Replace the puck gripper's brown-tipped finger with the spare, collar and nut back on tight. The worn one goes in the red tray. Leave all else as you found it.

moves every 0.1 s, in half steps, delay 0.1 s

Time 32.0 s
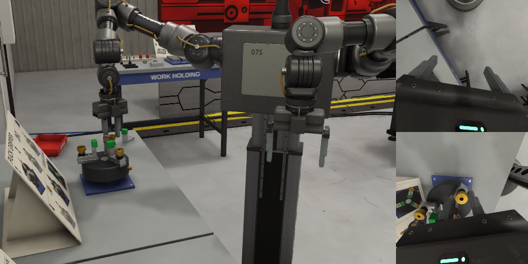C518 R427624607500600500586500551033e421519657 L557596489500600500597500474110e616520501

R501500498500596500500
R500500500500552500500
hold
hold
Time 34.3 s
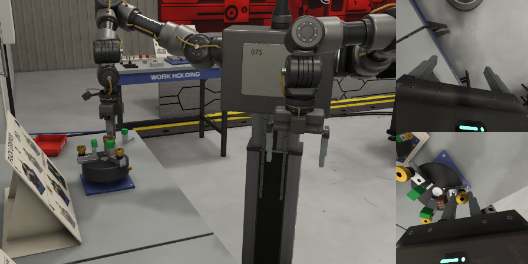C518 R426624607500600500494500600027e421519657 L557596489500600500597500474110e616520501

R502498501500368500500
R502498501500366500500e498510506
R502498501500366500500
R502498501500366500500
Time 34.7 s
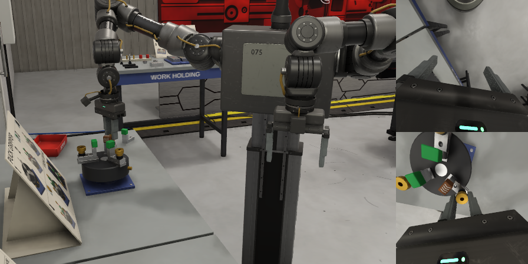C518 R426624607500600500418500558027e421520657 L557596489500600500597500474110e616520501

R502498501500366500500
R502498501500368500500
R502498501500366500500
R501498502500366500500
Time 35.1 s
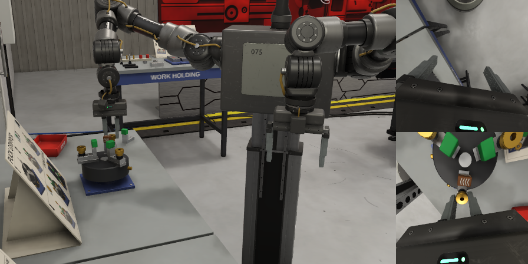C518 R426624607500600500401500484027e421521658 L557596489500600500597500474110e616520501

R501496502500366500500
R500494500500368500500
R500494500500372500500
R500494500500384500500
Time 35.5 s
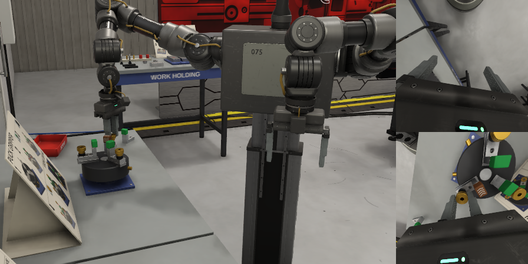C518 R427623607500600500461500408027e421521658 L557596489500600500597500474110e616520501

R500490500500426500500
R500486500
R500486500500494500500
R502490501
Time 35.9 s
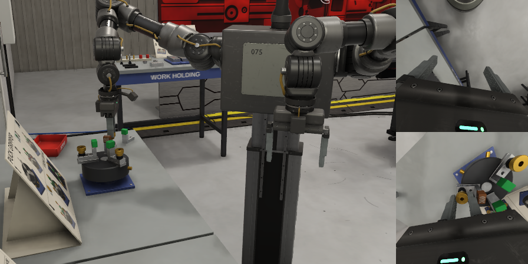C518 R426621607500600500503500400027e422520659 L557596489500600500597500474110e616520501

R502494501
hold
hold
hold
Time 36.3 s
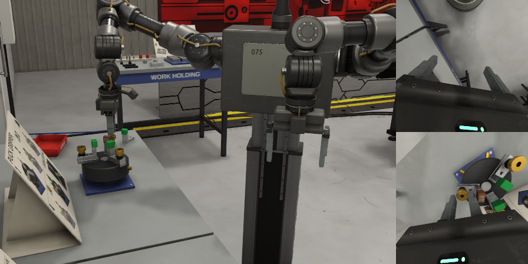C518 R427620607500600500504500400022e422519659 L557596489500600500597500474110e616520501

hold
hold
R500500500500500500533
hold
hold
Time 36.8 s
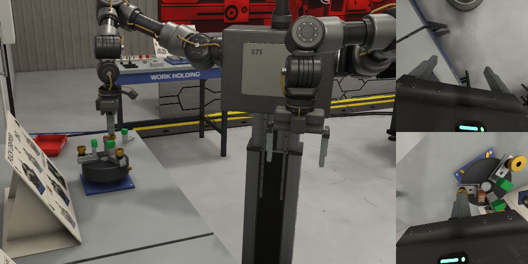C518 R427620607500600500504500400000e422519659 L557596489500600500597500474110e616520501

hold
hold
hold
R500502500500506500500
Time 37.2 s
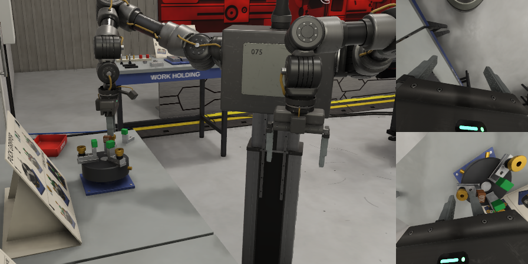C518 R426620607500600500504500400033e422519659 L557596489500600500597500474110e616520501

R500504500500518500500
R500508500500530500500
R502508501500536500500
R502510501500538500500
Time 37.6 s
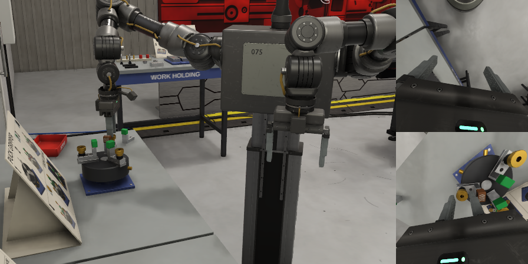C518 R426621607500600500493500400033e422519659 L557596489500600500597500474110e616520501

R500510500500538500500
R500508500500534500500
R500506500500528500500
R500504500500518500500
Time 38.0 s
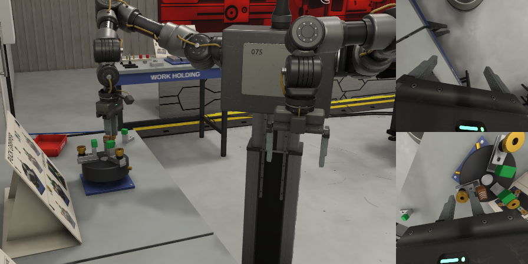C518 R427623607500600500469500405033e421520658 L557596489500600500597500474110e616520501

hold
hold
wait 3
R502498501
hold
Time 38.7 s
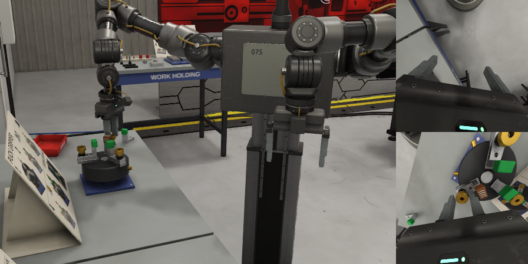C518 R426623607500600500461500408033e421521658 L557596489500600500597500474110e616520501

hold
hold
R500500500500500500467
hold
hold
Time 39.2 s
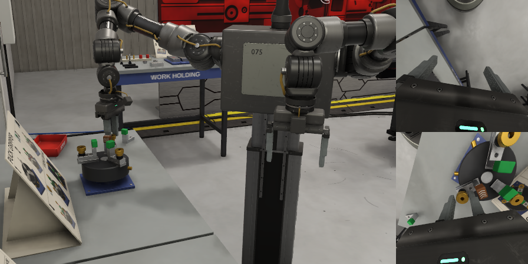C518 R427623607500600500461500408028e421520658 L557596489500600500597500474110e616520501

R501500502
R501498502500474500500
R501494502500428500500
R501490502500414500500e502502507
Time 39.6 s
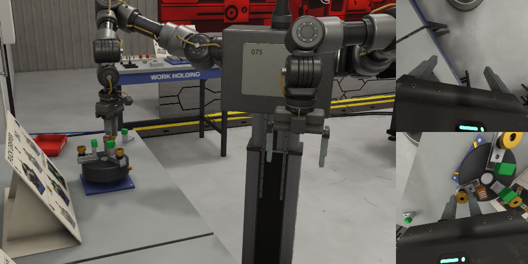C518 R427623607500600500470500405027e421520658 L557596489500600500597500474110e616520501

R501484502500442500500
R502482501
R502480501
R502488501
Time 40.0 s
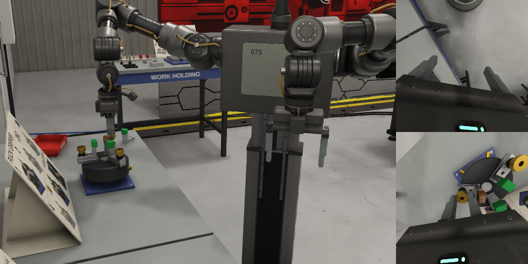C518 R426621607500600500504500400026e422520659 L557596489500600500597500474110e616520501

hold
hold
R500500500
hold
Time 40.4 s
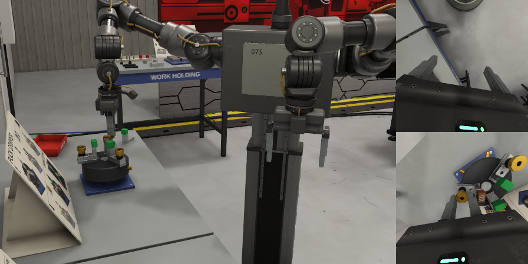C518 R426620607500600500503500400026e422519660 L557596489500600500597500474110e616520501

R502494501
R500480500
R498466501500504500500
R491460504500512500500
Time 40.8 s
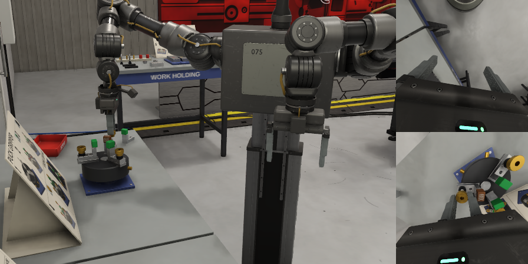C518 R426618607500600500503500400026e422519660 L557596489500600500597500474110e616520501

R482466505500524500500
R468494512500542500500
R452524516500558500500
R436554522500578500500
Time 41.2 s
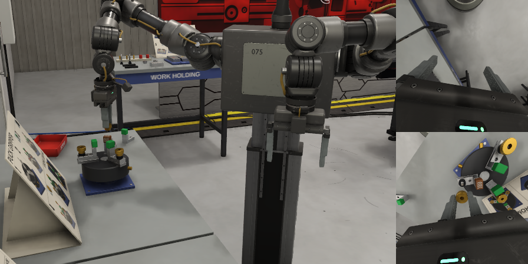C518 R422614609501600500483500401026e425515662 L557596489500600500597500474110e616520501

R423570525499592502500
R416578527501600502500
R415578529501602502500
R420578528499600502500
